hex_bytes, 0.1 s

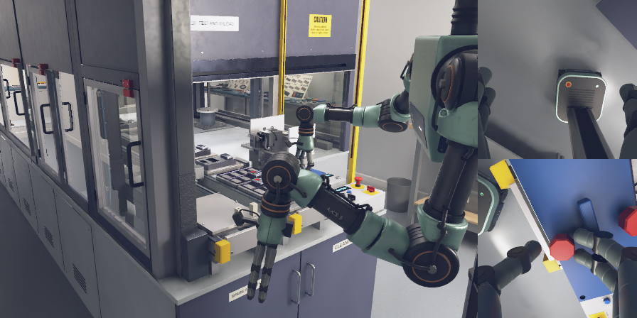R 260 512 1548, 0 100 -1, -32 1 95, 33, tips 0 -25 145, 12 24 146, -12 24 146. L 54 488 772, -13 99 3, 25 0 97, 126, tips 0 75 145, 12 -74 147, -12 -74 147. Base. Camera 798, 0 29 96, 100 0 0

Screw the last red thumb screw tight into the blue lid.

800800800800800800BCE800800800800800800800800800800800800800800800000800800800800800800800800800800800800
